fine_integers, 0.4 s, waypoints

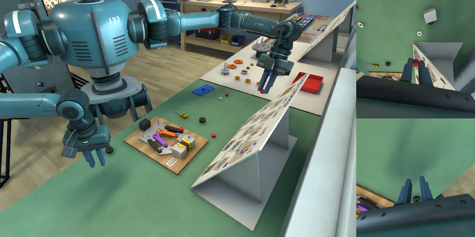R 407 -106 879, 0 0 -100, -21 -98 0, 20. L 383 529 963, 8 -31 -95, 97 23 1, 15. Base. Camera 881 -31 1352, -73 30 -61, 40 92 -2
40692,-10616,87929,-31224,3361,-20,1974,38326,52911,96292,17808,22463,-2895,1475,0,0,0

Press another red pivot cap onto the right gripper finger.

40706,-10621,87924,-31220,3365,-25,1974,35915,45661,96675,26081,13844,-4378,0,-13,-1,4
